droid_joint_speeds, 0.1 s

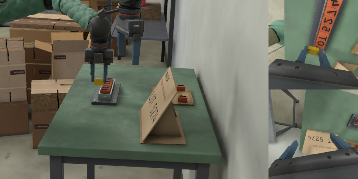R joints -18 124 28 117 -59 80 -142, 622 -400 279, 0 0 -100, 0 100 0, 110. L joints 102 27 -98 113 98 -83 -29, 650 -38 94, 0 0 -100, 91 -41 0, 37. Torso joints 614. Camera 98 -1664 625, 38 87 -32, 92 -39 4

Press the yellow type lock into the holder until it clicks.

[0.00, 0.00, 0.00, 0.00, 0.00, 0.00, 0.00, 0.00, -0.04, 0.30, 0.01, -0.14, -0.03, -0.08, -0.42, 0.77, 0.001]
